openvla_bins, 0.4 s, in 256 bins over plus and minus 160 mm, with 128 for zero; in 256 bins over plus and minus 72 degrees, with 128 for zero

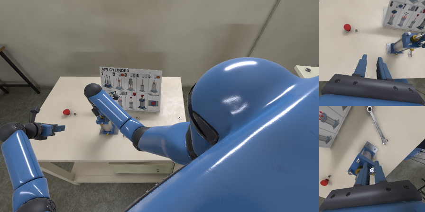R -302 71 842, -1 61 79, 70 57 -43, 18. L -521 112 762, 9 6 99, 99 12 -10, 30. Base. Head -48 52. Camera 876, 0 -62 -79

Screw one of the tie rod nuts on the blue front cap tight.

128 129 128 128 128 128 1 128 128 128 128 128 128 82 128 128 128 128 128
